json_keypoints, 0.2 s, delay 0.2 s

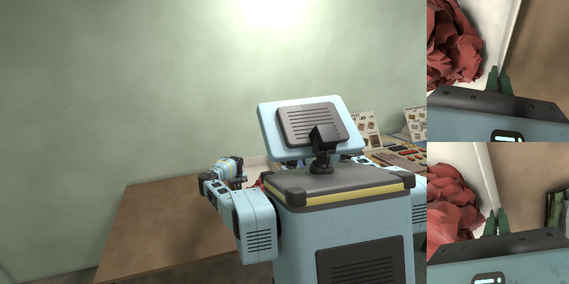R 599 -168 92, 0 6 -100, 0 -100 -6, 6. L 600 157 92, 0 -5 -100, 0 100 -5, 6. Base. Camera -446 378 906, 91 -8 -40, -12 -99 -9
{"right": {"points": [599.3, -174.7, 212.0, 598.8, -155.1, 92.9, 598.7, -180.7, 91.4]}, "left": {"points": [600.9, 164.1, 211.7, 600.3, 170.3, 91.2, 600.3, 144.7, 92.6]}, "base": [0.0, 0.0, 0.000]}

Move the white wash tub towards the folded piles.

{"right": {"points": [597.7, -176.0, 214.3, 598.7, -155.8, 95.6, 598.6, -176.2, 93.9]}, "left": {"points": [601.1, 166.7, 213.4, 599.5, 167.0, 93.0, 599.5, 147.0, 94.6]}, "base": [1.1, -2.5, 0.002]}
